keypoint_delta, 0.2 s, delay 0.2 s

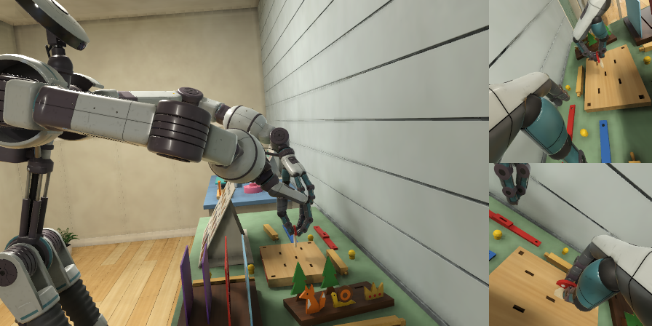R 133 366 1231, -1 100 0, 100 1 3, 0, tips 21 47 152, 29 67 154, 6 68 154. L 173 317 1489, 0 100 0, -47 0 88, 119, tips 21 14 152, 30 -130 154, 6 -130 154. Base. Camera 1252, -1 11 99, 100 9 0

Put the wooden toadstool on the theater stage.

R497522503505500499496499500t502520492i499486494m500492496 L500501500500500500499500500t500500500i500500500m500500500 B500500500
